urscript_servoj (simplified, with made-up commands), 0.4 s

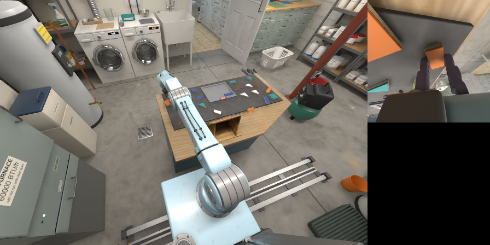R joints -4 81 -5 32 -23 64 -125, 823 3 29, 22 -16 -96, 90 42 14, 24. Torso joints 595. Base. Camera 10 161 744, 57 -19 -80, -32 -95 0
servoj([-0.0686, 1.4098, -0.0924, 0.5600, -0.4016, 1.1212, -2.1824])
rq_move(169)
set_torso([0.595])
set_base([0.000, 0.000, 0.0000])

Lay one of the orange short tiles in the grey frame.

servoj([-0.0771, 1.3512, -0.0933, 0.6462, -0.3972, 1.0914, -2.1567])
rq_move(195)
